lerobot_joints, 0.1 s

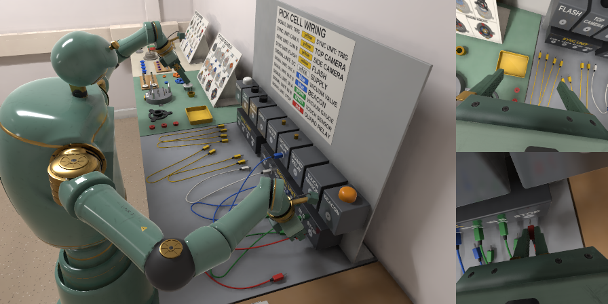R joints 93 61 -86 95 87 -72 60, 632 -361 53, 50 0 -87, 0 -100 0, 12. L joints 96 84 -50 126 128 -116 80, 454 381 255, 50 0 -87, 0 -100 0, 110. Torso joints 228. Camera 281 -844 742, 23 78 -58, 96 -29 0
{"right_j1.pos": 93.5, "right_j2.pos": 60.9, "right_j3.pos": -86.4, "right_j4.pos": 95.3, "right_j5.pos": 86.6, "right_j6.pos": -72.3, "right_j7.pos": 59.9, "right_grip.pos": 11, "left_j1.pos": 96.4, "left_j2.pos": 83.7, "left_j3.pos": -50.3, "left_j4.pos": 126.4, "left_j5.pos": 128.0, "left_j6.pos": -116.4, "left_j7.pos": 80.0, "left_grip.pos": 100, "t1.pos": 228.3}

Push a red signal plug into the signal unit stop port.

{"right_j1.pos": 93.4, "right_j2.pos": 59.5, "right_j3.pos": -86.2, "right_j4.pos": 92.8, "right_j5.pos": 86.9, "right_j6.pos": -72.0, "right_j7.pos": 58.5, "right_grip.pos": 0, "left_j1.pos": 96.4, "left_j2.pos": 83.8, "left_j3.pos": -50.3, "left_j4.pos": 126.4, "left_j5.pos": 128.0, "left_j6.pos": -116.4, "left_j7.pos": 80.0, "left_grip.pos": 100, "t1.pos": 228.3}
